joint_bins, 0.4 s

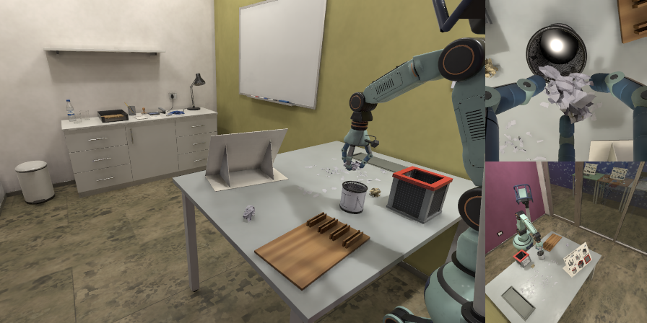R joints 11 6 104 3 58 -58, 418 -77 196, 0 1 -100, 70 72 1, 53, tips 0 -33 146, 31 17 146, -29 18 146. Torso joints 155. Base. Camera -164 864 594, 77 -53 -36, -56 -83 1

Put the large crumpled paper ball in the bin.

170 109 150 138 126 88 67 128 128 128 128 128 128 128 128 128 128 128 128 128
